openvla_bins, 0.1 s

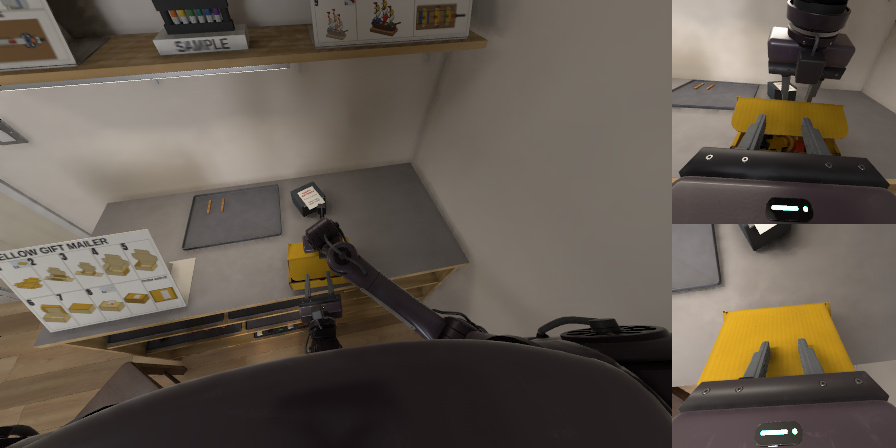R -42 75 737, -5 24 97, 99 -12 8, 40. L -54 160 669, -14 -69 71, 99 -12 9, 51. Base. Head -9 54. Camera 1606, 0 -58 -81

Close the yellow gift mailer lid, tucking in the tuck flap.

128 128 128 128 128 128 93 128 128 128 128 128 128 117 128 128 128 128 128
